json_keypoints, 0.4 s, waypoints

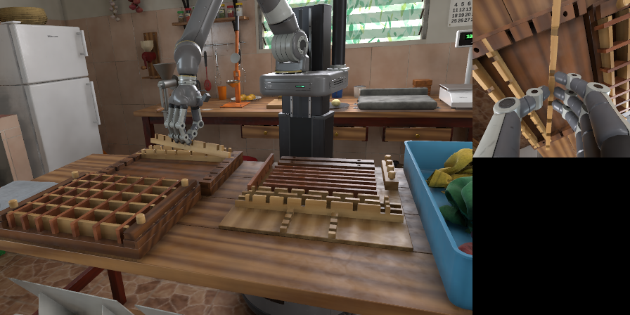R 530 -165 141, 18 -1 -98, 97 -14 18, 4, tips 0 -14 175, 30 13 178, 0 13 178, -30 13 178. Base. Camera 1355 626 418, -78 -55 -30, -56 82 -6
{"arm": {"points": [508.6, -163.7, 259.4, 518.0, -163.3, 139.2, 541.5, -166.6, 143.4], "thumb": [0.0, -14.4, 174.6], "index": [30.3, 13.1, 177.8], "middle": [0.0, 13.0, 178.0], "ring": [-30.3, 12.9, 178.3]}, "base": [0.0, 0.0, 0.000]}

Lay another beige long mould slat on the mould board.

{"arm": {"points": [490.7, -238.9, 242.8, 504.1, -233.2, 123.3, 523.2, -228.9, 127.3], "thumb": [0.0, 4.5, 165.5], "index": [30.3, 1.2, 173.0], "middle": [0.0, 0.0, 172.8], "ring": [-30.3, -0.6, 172.6]}, "base": [0.2, 0.0, 0.000]}
